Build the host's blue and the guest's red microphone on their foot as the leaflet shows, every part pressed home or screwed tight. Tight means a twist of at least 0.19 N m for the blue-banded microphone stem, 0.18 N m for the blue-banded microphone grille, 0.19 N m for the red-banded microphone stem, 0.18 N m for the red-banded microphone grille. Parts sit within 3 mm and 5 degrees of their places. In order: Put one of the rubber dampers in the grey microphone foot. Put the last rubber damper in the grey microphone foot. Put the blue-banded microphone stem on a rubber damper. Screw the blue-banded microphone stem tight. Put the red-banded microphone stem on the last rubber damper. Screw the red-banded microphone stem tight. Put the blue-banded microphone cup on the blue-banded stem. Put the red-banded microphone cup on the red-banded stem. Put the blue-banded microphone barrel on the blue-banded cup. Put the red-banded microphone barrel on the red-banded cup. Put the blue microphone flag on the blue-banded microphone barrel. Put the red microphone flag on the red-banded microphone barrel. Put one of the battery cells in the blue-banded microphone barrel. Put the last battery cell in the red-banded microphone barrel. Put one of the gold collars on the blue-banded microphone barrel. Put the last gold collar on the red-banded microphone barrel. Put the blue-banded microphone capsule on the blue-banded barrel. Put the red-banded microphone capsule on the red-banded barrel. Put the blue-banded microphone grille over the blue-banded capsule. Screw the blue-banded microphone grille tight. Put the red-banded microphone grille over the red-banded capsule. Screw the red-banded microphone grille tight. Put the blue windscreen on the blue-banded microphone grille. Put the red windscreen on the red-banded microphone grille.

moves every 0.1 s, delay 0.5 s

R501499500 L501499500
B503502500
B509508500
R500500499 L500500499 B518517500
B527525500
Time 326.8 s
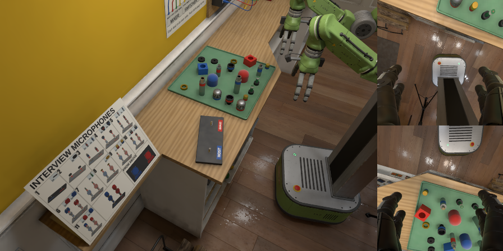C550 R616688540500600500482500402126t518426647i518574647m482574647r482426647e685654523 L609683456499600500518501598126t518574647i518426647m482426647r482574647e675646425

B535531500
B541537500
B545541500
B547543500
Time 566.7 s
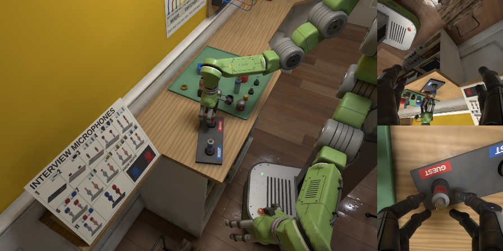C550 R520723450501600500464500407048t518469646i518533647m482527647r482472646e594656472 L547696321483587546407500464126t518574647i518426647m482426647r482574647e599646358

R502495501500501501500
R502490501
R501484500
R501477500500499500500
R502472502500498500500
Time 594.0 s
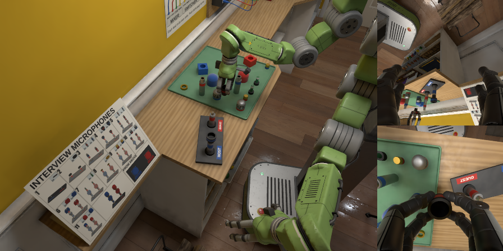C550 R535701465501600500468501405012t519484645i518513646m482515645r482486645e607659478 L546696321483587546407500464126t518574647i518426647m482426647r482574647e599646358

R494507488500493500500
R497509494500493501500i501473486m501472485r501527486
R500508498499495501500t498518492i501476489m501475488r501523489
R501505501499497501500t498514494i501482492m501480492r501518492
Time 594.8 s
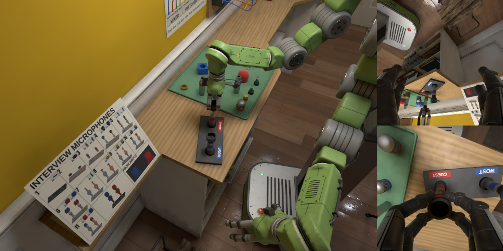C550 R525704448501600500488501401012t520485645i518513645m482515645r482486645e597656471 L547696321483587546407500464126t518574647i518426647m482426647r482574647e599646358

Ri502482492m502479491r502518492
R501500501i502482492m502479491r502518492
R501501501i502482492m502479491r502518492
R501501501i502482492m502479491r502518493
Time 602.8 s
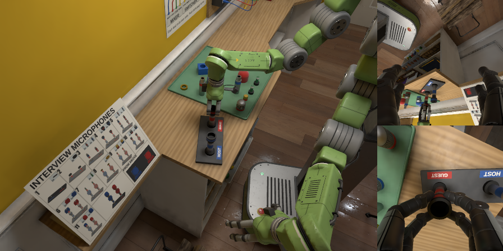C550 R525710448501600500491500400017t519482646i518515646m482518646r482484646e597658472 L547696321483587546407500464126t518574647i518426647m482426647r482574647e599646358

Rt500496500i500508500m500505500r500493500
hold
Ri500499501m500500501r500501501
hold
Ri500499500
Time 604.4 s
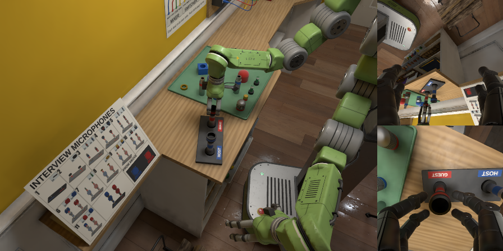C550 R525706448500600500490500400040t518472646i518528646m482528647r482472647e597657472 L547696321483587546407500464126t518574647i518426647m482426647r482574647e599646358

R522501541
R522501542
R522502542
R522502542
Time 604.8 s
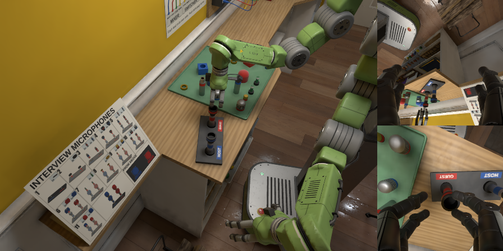C550 R529701457500600500490500400040t518472646i518528646m482528647r482472647e603658476 L547696321483587546407501464126t518574647i518426647m482426647r482574647e599646358

R523501542
R523501542
R522502542
R521503540
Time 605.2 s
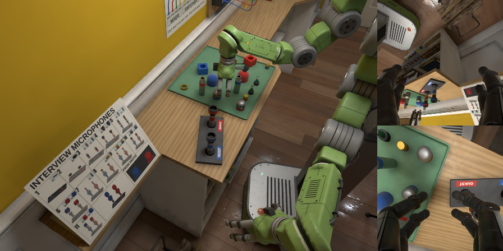C550 R538702474500600499490499400040t518472646i518528646m482528647r482472647e613661482 L547696321483587546407500464126t518574647i518426647m482426647r482574647e599646358

R519505537
R513515526
R508524515
R504526507
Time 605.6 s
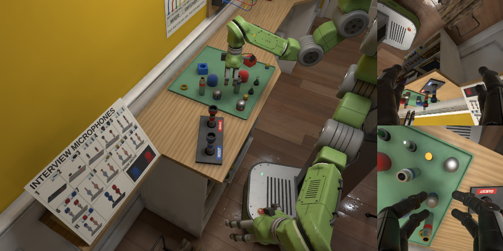C550 R548702492500600499491499400040t518472646i518528646m482528647r482472647e622661485 L547696321483587546407500464126t518574647i518426647m482426647r482574647e599646358

R502524503
R500519501
R501515500
R501510500
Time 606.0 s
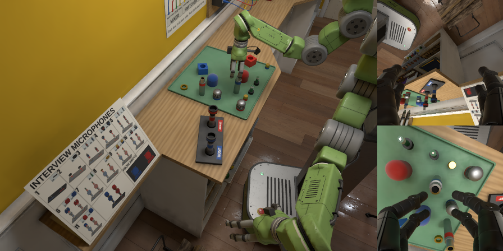C550 R554707505500600499490499400040t518472646i518528646m482528647r482472647e626663486 L547696321483587546407500464126t518574647i518426647m482426647r482574647e599646358

R501506500
R501503500
R501501500
hold
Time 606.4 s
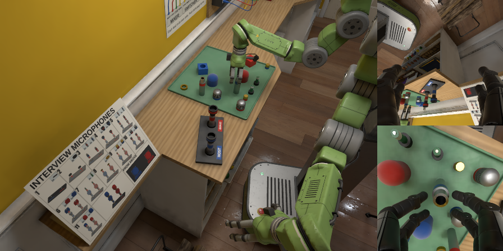C550 R554717506501600500490500400040t518472646i518528646m482528647r482472647e627665485 L547696321483587546407500464126t518574647i518426647m482426647r482574647e599646358

hold
Rt500502501i500498501m500497500r500503500
Rt500504501i500495501m500494500r500506500
Rt500504500i500495500
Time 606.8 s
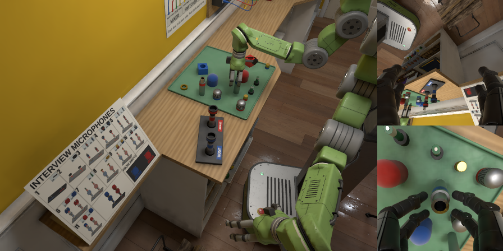C550 R554719506501600500490500400040t518472646i518528646m482528647r482472647e627665485 L547696321483587546407500464126t518574647i518426647m482426647r482574647e599646358

Rt500506500i500494500m500494500r500506500
Rt500506500i500494500m500494500r500506500
Rt500505500i500494500m500494500r500506500
Rt500500499i500499500m500494500r500506500
Rm500494500r500506500
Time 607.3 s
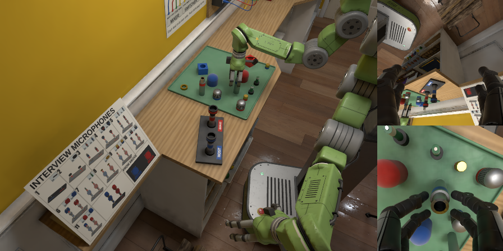C550 R554719506501600500490500400033t518475647i518525647m482524647r482477647e627665485 L547696321483587546407500464126t518574647i518426647m482426647r482574647e599646358

Rm500494500r500506500
Ri500499499m500494500r500506500
Rt500499500m500494499r500506499
Rm500494499r500506499
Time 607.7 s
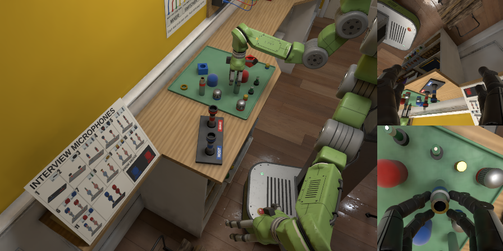C550 R554719506501600500490500400027t519479647i518521648m482517647r482483647e627665485 L547696321483587546407500464126t518574647i518426647m482426647r482574647e599646358

Rm500494500r500506500
hold
Rt500508498i500487496m500490495r500510495
Rt500516495i500476490m500479487r500521487
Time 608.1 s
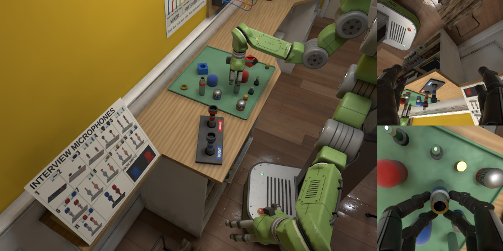C550 R554719506501600500490500400028t518478646i518522647m482510647r482490647e627665485 L547696321483587546407500464126t518574647i518426647m482426647r482574647e599646358

Rt500522491i500468485m500471480r500529480
hold
Rt500522491i500469485m500471482r500529482
hold
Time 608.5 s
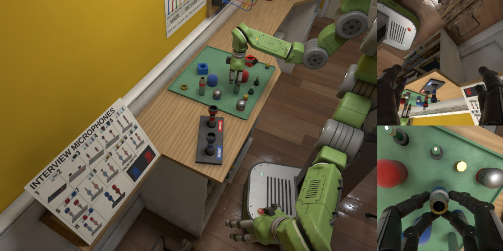C550 R554719506501600500490500400027t518478646i518520646m482507647r482494647e627665485 L547696321483587546407500464126t518574647i518426647m482426647r482574647e599646358

hold
R501497501
R501493501
R501489500
R501485500
R501480501
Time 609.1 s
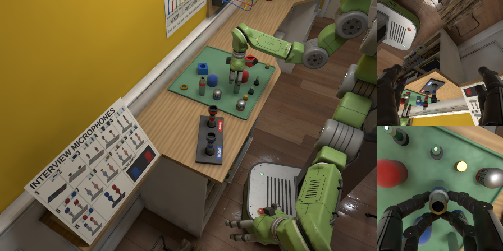C550 R554719506501600500490500400023t519479646i518518646m482505645r482495646e628665485 L547696321483587546407500464126t518574647i518426647m482426647r482574647e599646358

R501476500
R500472497
R499469494
R496469486
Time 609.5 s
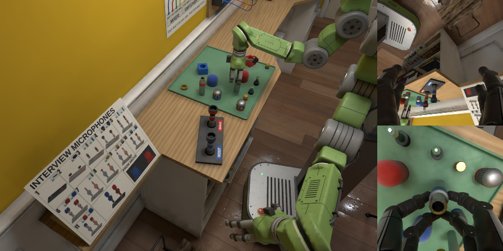C550 R554716506500600500490500400023t519479646i518518646m482505645r482495646e627664485 L547696321483587546407500464126t518574647i518426647m482426647r482574647e599646358

R493470476
R490475466
R488480459
R487483456
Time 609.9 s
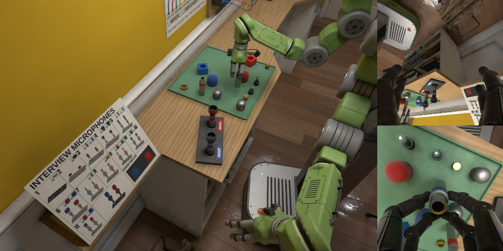C550 R554705505500600500490500400023t519479646i518518646m482505645r482495646e626662486 L547696321483587546407500464126t518574647i518426647m482426647r482574647e599646358

R486484455
R486485455
R486487455
R485489456
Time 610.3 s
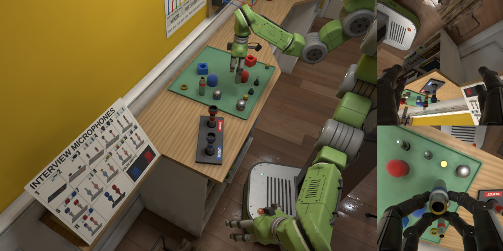C550 R550694493500600501490501400023t519479646i518518646m482505645r482495646e621657485 L547696321483587546407500464126t518574647i518426647m482426647r482574647e599646358

R483491456
R482494456
R482496456
R481498456
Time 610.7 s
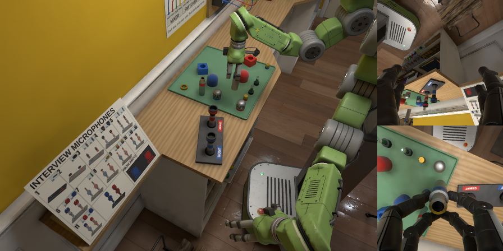C550 R544687474501600501490501400023t519479646i518518646m482505645r482495646e614653481 L547696321483587546407500464126t518574647i518426647m482426647r482574647e599646358

R480498456
R480497456
R481497457
R482497460
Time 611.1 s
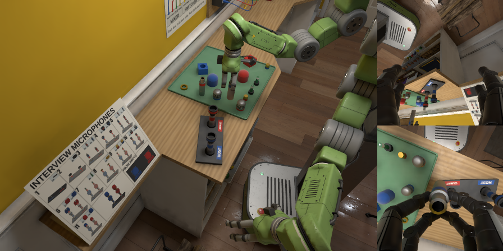C550 R536684454501600501490501400023t519479646i518518646m482505645r482495646e603650474 L547696321483587546407500464126t518574647i518426647m482426647r482574647e599646358

R483497464
R485498469
R487499473
R489501477
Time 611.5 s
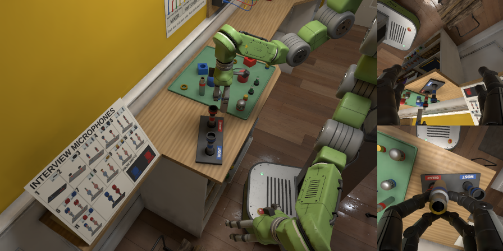C550 R527684434501600501490501400023t519480646i518518646m482505645r482495646e591648463 L547696321483587546407500464126t518574647i518426647m482426647r482574647e599646358

R492502482
R495506489
R498509495
R499508499t500522490r500529481
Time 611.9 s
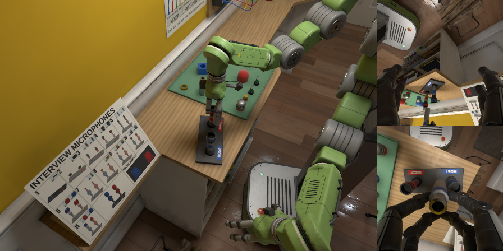C550 R520684419501600501490501400023t519480646i518518646m482505645r482495646e583643454 L547696321483587546407500464126t518574647i518426647m482426647r482574647e599646358

R500504501
R501501502
R501500502
Re502487502
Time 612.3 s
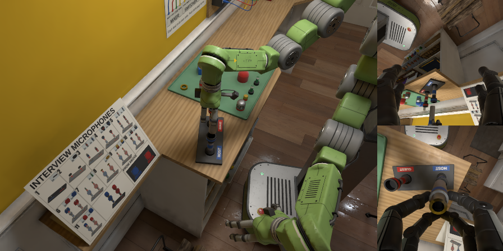C550 R517686411501600501491501400023t519480646i518518646m482505645r482495646e581640451 L547696321483587546407500464126t518574647i518426647m482426647r482574647e599646358

hold
hold
R502500501
R502501501
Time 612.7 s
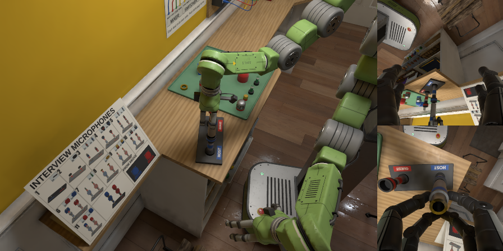C550 R517688411501600500490500400023t519480646i518518646m482505645r482495645e581641451 L547696321483587546407500464126t518574647i518426647m482426647r482574647e599646358

R502502500
R501502500
R501501501
R501501501
R502501501
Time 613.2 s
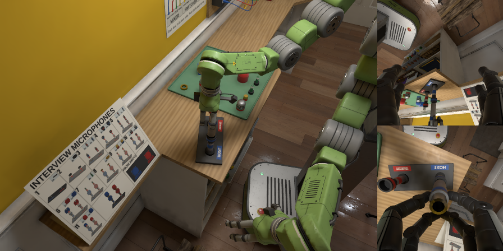C550 R517689411501600500490500400023t519480646i518518646m482505645r482495645e581641451 L547696321483587546407500464126t518574647i518426647m482426647r482574647e599646358

R502501501
R502501501
R501501501
R501501501
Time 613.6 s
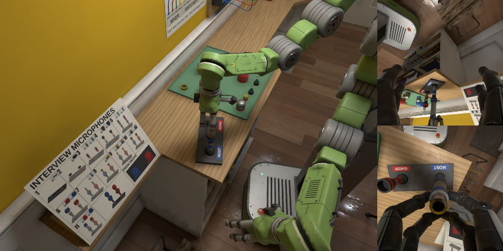C550 R516690411501600500490500400023t519480646i518518646m482505645r482495645e581641451 L547696321483587546407500464126t518574647i518426647m482426647r482574647e599646358

R501501501
R502502501
R502503501
R502503501
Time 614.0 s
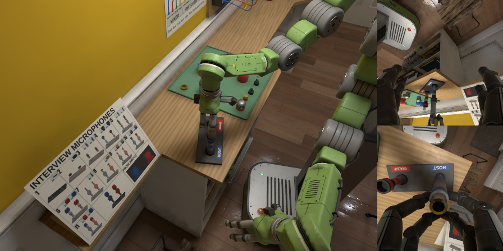C550 R517691411501600500490500400023t519480646i518518646m482505645r482495645e581642451 L547696321483587546407500464126t518574647i518426647m482426647r482574647e599646358

R501502501
R501501501
R502501501
R502502501
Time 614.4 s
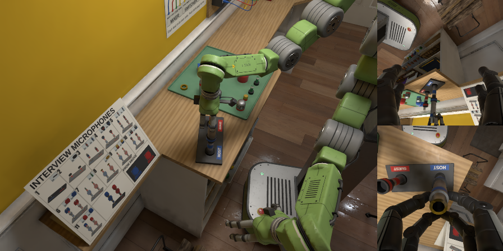C550 R517692411501600500490500400023t519480646i518518646m482505645r482495645e581642451 L547696321483587546407500464126t518574647i518426647m482426647r482574647e599646358

hold
R501501501
R501501501
R501501501
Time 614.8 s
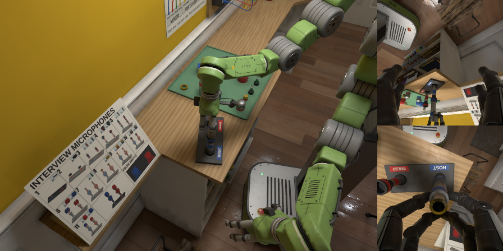C550 R517693411500600500490500400023t519480646i518518646m482505645r482495645e582642451 L547696321483587546407500464126t518574647i518426647m482426647r482574647e599646358

hold
R502502502
hold
R502502501
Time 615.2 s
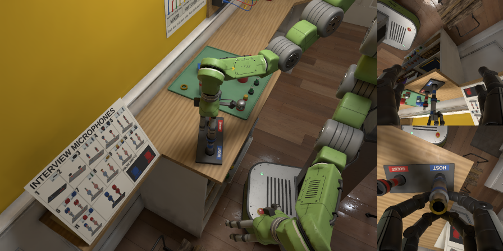C550 R517694411500600500490500400022t519480646i518518646m482505645r482495645e582642451 L547696321483587546407500464126t518574647i518426647m482426647r482574647e599646358

R501499501
hold
hold
hold
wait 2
